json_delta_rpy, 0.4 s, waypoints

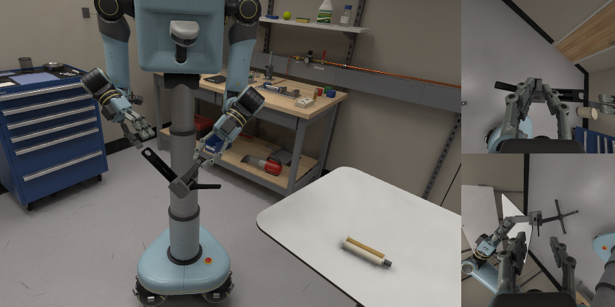R 416 -102 217, 46 63 -62, -33 -53 -78, 45. L 522 65 203, 43 -64 -64, -37 -77 52, 15. Camera 1250 48 619, -88 12 -47, 11 99 6

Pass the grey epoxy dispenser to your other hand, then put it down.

{"right": {"position": {"x": 37.4, "y": 21.8, "z": -30.5}, "rotation": {"roll": 0.2, "pitch": -0.5, "yaw": 0.0}}, "left": {"position": {"x": 0.1, "y": 0.4, "z": 0.3}, "rotation": {"roll": -0.5, "pitch": 0.0, "yaw": 0.5}, "grip": 0.00}}
